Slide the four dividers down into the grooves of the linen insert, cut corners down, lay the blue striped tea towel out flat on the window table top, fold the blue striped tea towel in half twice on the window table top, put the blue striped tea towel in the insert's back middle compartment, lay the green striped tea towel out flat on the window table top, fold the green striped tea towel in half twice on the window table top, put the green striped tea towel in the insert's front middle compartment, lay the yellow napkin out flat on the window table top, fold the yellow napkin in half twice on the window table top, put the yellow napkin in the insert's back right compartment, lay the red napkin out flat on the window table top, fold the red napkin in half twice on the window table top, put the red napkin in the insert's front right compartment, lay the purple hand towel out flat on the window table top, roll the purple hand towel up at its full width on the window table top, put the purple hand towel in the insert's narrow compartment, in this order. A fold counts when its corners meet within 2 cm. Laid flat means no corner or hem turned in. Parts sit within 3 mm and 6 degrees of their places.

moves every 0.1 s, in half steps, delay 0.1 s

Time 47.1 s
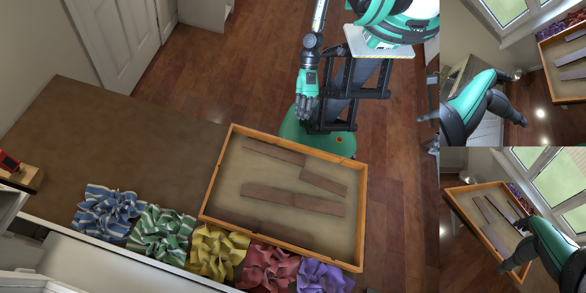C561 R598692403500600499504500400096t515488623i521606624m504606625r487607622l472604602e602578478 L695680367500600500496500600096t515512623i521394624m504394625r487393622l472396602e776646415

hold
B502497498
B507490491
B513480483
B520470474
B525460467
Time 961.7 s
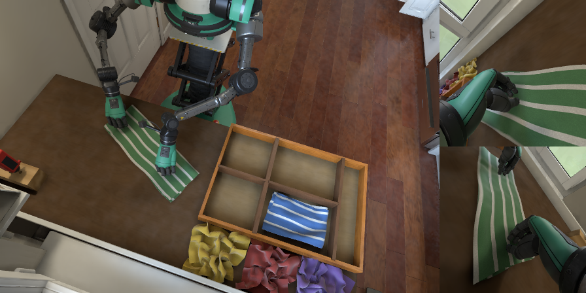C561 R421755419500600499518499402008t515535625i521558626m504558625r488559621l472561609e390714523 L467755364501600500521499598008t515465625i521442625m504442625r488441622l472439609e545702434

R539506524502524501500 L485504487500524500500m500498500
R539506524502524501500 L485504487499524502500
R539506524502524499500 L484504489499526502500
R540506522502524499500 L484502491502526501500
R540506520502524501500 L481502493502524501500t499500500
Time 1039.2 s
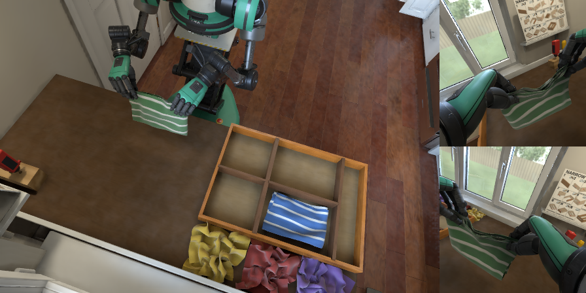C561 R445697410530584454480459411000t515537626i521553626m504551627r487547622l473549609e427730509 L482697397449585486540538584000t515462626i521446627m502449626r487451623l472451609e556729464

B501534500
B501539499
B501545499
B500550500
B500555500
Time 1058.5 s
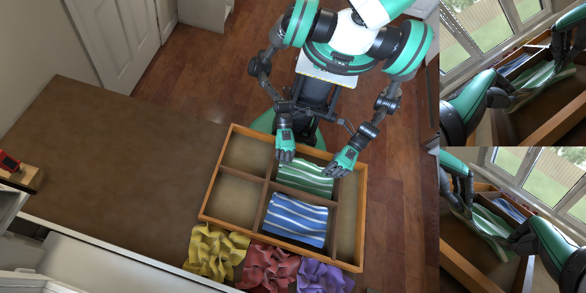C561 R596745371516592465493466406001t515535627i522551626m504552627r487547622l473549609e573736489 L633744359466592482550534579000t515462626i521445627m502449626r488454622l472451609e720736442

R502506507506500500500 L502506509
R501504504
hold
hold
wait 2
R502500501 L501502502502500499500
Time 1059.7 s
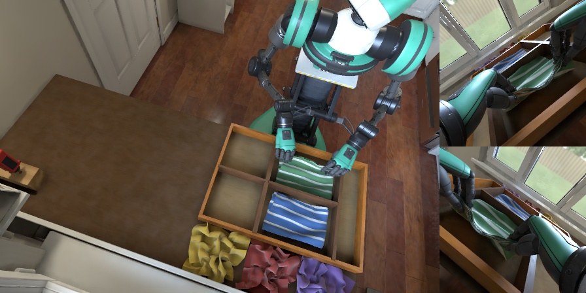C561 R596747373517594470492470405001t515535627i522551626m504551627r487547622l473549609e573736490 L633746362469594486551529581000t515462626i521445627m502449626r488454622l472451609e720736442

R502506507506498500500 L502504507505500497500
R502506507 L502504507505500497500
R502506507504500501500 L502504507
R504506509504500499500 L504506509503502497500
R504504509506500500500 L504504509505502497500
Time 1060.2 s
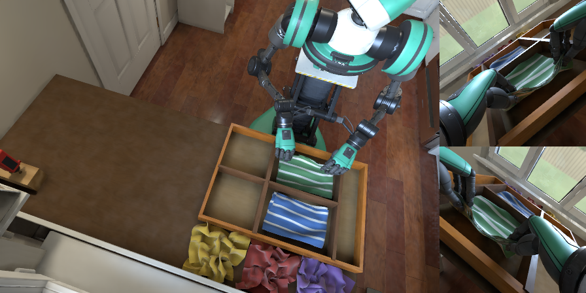C561 R597748375517595473493474404001t515535627i522551626m504552627r487547622l473549609e573736490 L634747364471595489552525582000t515462626i521445627m502449626r488454622l472451609e720736443

R502504507 L502504507505500497500
R503504505504500499500 L500504506
L500504506503500497500
R501500504502500501500
L501502502
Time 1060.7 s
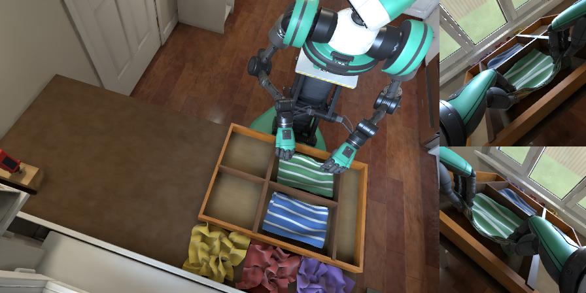C561 R598749377517596477493478403001t515535627i522551626m504551627r487547622l473549609e573736491 L634748366473596493553521582000t515462626i521445627m502449626r488454622l472451609e720736443

hold
hold
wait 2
Rt502522493i498491497m500494497r500502500l499502500 Lt503465484i498520492m503508495r500501499l500498500
Rt501509496i499504500m500503498r500510501l498509501 Lt501484493i500507497m502499498r499493500l499493501
Rt500495498i499513500m500514500r500514500l499516501 Lt499505498i498491499m501491498r500483501l499483501
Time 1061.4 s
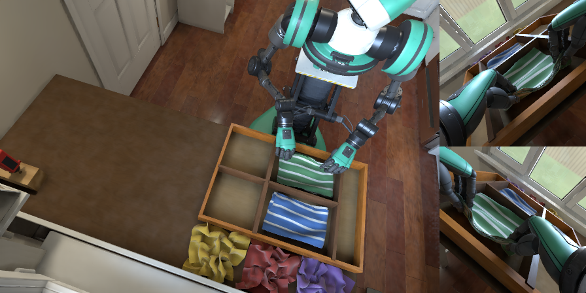C561 R598749377517596477493478403001t515535627i522551626m504552627r487548622l472550609e573736491 L635749366473596493553521582000t517462626i524446627m503448626r487452622l472450609e720735443

Rt501490498m501512499r500515500l500516500 Lt498513499i497486499m500486499r500482500l500482500
Rt500487499i500515498m500513499r501509499 Lt499515499i498486499m501486500r501486500
Rt500493500i500509499m500506499r501508500l501507499 Lt499510500r500493499l501494499
Rt500498500i500504500r500505500 Lt500503500i500498500m500497500
hold
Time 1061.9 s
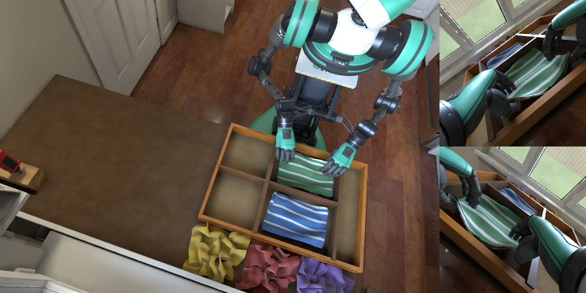C561 R598749377517596477493478403029t515525624i521569625m504568625r488568622l473570609e573736491 L635749366473596493553521582030t515476624i521430625m504431625r487431621l472430609e720735443

Lt500499500m500501500
Lm500501500
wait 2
R500496500 L500496500
R500490500 L500490500
R500482500 L500484500
R502476499502500501500 L500478500
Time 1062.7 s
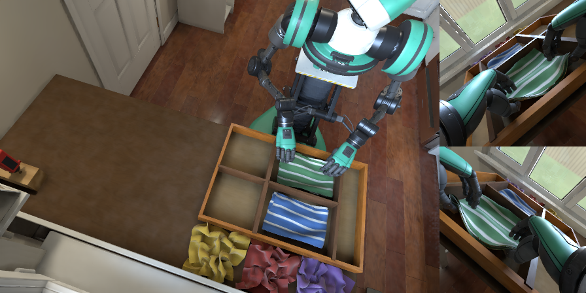C561 R598748377517596477493478403028t515525624i521568626m504568625r487569622l473571609e573736490 L635748366473596493553521582028t515475624i521431626m504432625r487431621l472430609e720735443

R502470501 L502472501498498499500
R499466502501502502500 L502466501496498499500
R496464505498502506500 L504462501495498496500
R499464504498502506500 L504460501495500496500
R499462504498502506500 L504460499495500496500
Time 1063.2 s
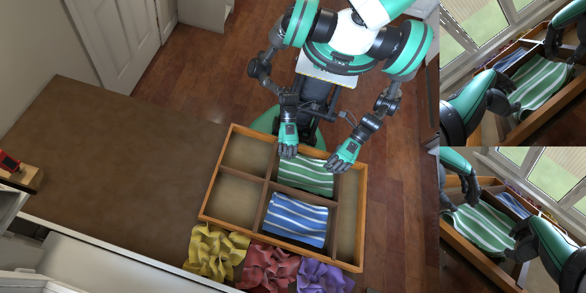C561 R597740378514596477493478403028t515525624i521568626m504568625r487569622l473571609e573736487 L635739366475596490552522582028t515475624i521431626m504432625r487431621l472430609e719736440

R499462504498500506500 L502464499497498497500
R497462503498500506500 L502464499497498497500
R497462503498502506500 L502464501497498497500
R497464503499502504500 L504466501495500496500
R499470502499500504500 L503472503497500497500
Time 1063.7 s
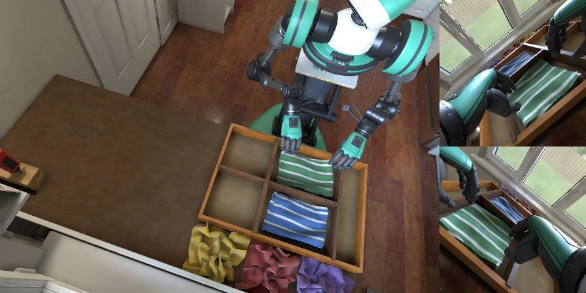C561 R597730379509596475492476403028t515525624i521568626m504568625r487569622l473571609e572735483 L636730366477596486552524582028t515475624i521431626m504432625r487431621l472430609e717735436

R499476502499500504500 L501478502497500497500
R501484502 L500482500
R499490502 L502488501
hold
R500498500 L500498500
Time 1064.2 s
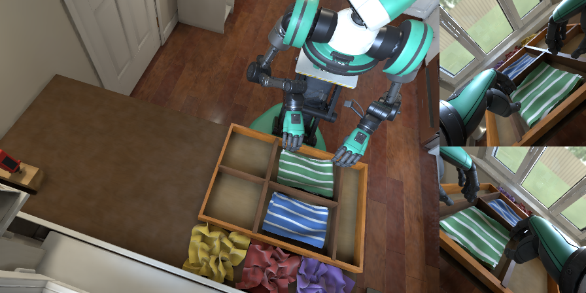C561 R596726379507596475493475403028t515525624i521568626m504568625r487569622l473571609e571735480 L637725366479596484552525582028t515475624i521431626m504432625r487431621l472430609e716735433

hold
hold
R490500499 L493502502501504498500t500494500i500507500m500505500r500505500l500506500
R477498500501502502500 L484504506499512496500t500489500i500511500m500511500r500511500l500511500
R463496498 L473506509500518494500t501492499i500505499m500502500r500507500l501506500
R454494493499502502500 L465510513502524494500t500499500i500503500m500501500r500501500
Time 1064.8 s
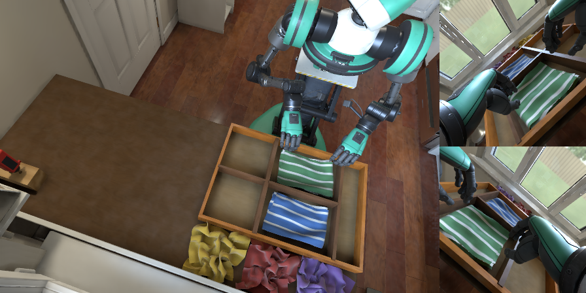C561 R593726379506597475492476403028t515525624i521568626m504568625r487569622l473571609e570735480 L634726367480597485557524579013t515468624i521439626m504439625r487438622l472437609e716735432

R443494490499502502500 L458512515502530492500t500497500i500503500m500504500r500503500l500502500
R436492490499504504500 L454514516500534492500t501491497i500506498m500504499r500503500
R432492489499504504500 L452516515500534492500t500499500i500502500m500501500r500502500l500502500
R433494487499504504500 L449516517502534492500t500497499i500502499m500501499r500501500
R430494489 L449516517502536492500t501490497i499506498m500504499
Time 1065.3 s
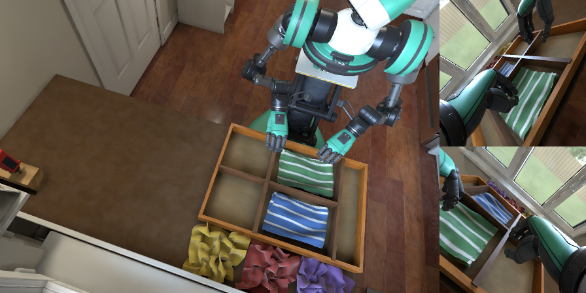C561 R578724376503597475490475404028t515525624i521568626m504568625r487569622l473571609e565732480 L623730371484598491578518560005t516462623i521443625m504441625r487441622l472440609e712733425

R428494490501502504500 L449516517502536492500t500501500i500501500m500500501
R429492492499504504500 L451514517502536492500t500496499i500503500m500501500
R431492493499504504500 L451512517500534492500t499506502i500497501m500500501
R431494493499504504500 L449514517500534492500t500499500i500499500m500501500
R432494491 L449516517502534492500t499504502i500497501
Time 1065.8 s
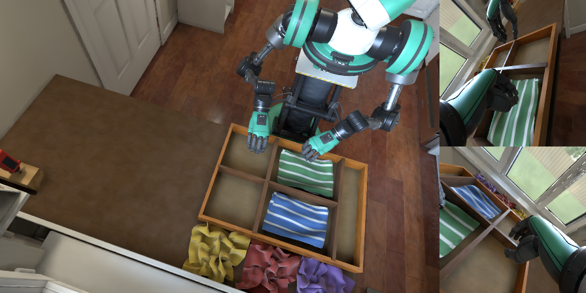C561 R559722374500597474489475404028t515525624i521568626m504568625r487569622l473571609e558729479 L610734375490599496594510533001t515461623i521445625m504443625r487442622l472440609e705730416

R432494489499504504500 L452526515503534490500t500503501
R432492489 L454534516500534492500e470484475
R442494492501504502500 L467542515500528492500m500499500e487482473
R454496495499502502500 L480542511502520494500e495488482
R466496496499502502500 L490534507501512496500
